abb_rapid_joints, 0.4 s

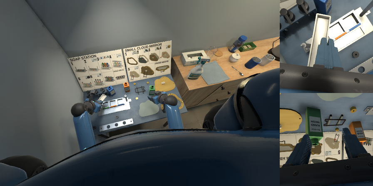R joints 8 -23 118 19 -59 -30, 424 -204 132, 61 19 -77, -30 96 0, 66. L joints 5 -15 121 17 -79 133, 445 182 167, 48 -25 -84, -65 -75 -14, 2. Torso joints 796. Base. Camera 91 -16 902, 44 -11 -89, -24 -97 0
T_ROB_R: MoveAbsJ [8.4,-23.3,118.2,18.8,-59.3,-30.0], vmax, fine, tool0;
T_ROB_R: g_MoveTo 66.0;
T_ROB_L: MoveAbsJ [4.9,-14.5,121.1,17.2,-78.8,132.5], vmax, fine, tool0;
T_ROB_L: g_MoveTo 1.9;
Set_torso [796.4];
Set_base [0.0,0.0,0.0];

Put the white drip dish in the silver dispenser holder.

T_ROB_R: MoveAbsJ [8.5,-23.3,118.2,18.9,-59.3,-30.1], vmax, fine, tool0;
T_ROB_L: MoveAbsJ [5.8,-7.0,103.4,33.4,-89.8,107.4], vmax, fine, tool0;
T_ROB_L: g_MoveTo 0.0;
